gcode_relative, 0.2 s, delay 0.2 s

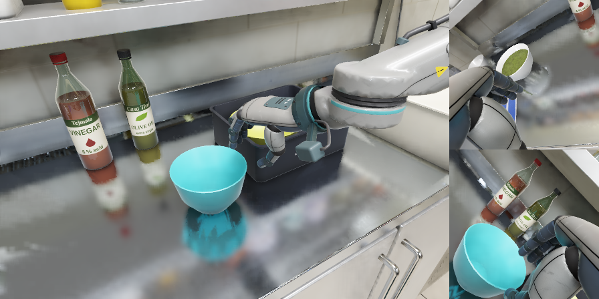R 597 -50 170, 36 2 -93, 90 26 35, 46, tips 15 17 122, 21 78 123, 4 78 123, -13 79 120, -28 80 107. L 480 347 279, 0 0 -100, -95 -31 0, 93, tips 15 10 122, 21 -103 119, 4 -105 123, -13 -106 119, -28 -102 98. Camera 285 201 442, 70 -45 -56, -57 -82 -5

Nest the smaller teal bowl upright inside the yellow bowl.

T1 G91 G1 X2.2 Y4.8 Z-12.5 A0.0 B0.0 C0.0 S50.1
